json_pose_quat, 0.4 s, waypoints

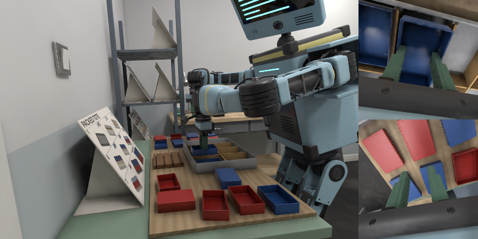R 413 -255 174, 0 0 -100, 99 -14 0, 29. L 440 58 72, 0 0 -100, 3 -100 0, 40. Base. Camera 610 909 344, -8 -98 -16, -99 9 -5
{"right": {"position": [0.413, -0.255, 0.174], "rotation": [0.001, -0.754, -0.657, 0.002], "gripper": 0.029}, "left": {"position": [0.440, 0.058, 0.072], "rotation": [0.001, 1.000, 0.017, 0.000], "gripper": 0.040}, "base": [0.000, 0.000, 0.000]}

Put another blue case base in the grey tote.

{"left": {"position": [0.441, 0.059, 0.041], "rotation": [0.002, 1.000, 0.017, 0.002], "gripper": 0.045}}
